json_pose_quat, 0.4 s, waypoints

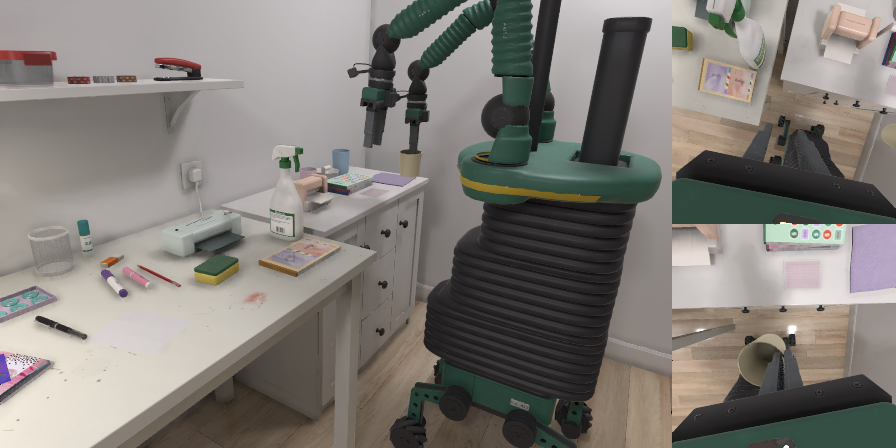R 425 -133 947, -1 0 -100, 18 -98 0, 5. L 393 237 1030, 10 0 -99, 0 -100 0, 40. Base. Camera -184 1352 1241, 50 -80 -34, -85 -53 2
{"right": {"position": [0.425, -0.133, 0.947], "rotation": [0.001, 0.996, 0.092, -0.003], "gripper": 0.005}, "left": {"position": [0.393, 0.237, 1.030], "rotation": [0.001, -0.999, 0.002, -0.050], "gripper": 0.040}, "base": [0.000, 0.000, 0.000]}

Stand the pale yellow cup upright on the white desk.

{"right": {"position": [0.425, -0.134, 0.947], "rotation": [0.000, 0.996, 0.092, -0.003], "gripper": 0.001}, "left": {"position": [0.392, 0.236, 1.031], "rotation": [0.002, -0.999, 0.001, -0.050]}, "base": [0.001, 0.039, 0.000]}
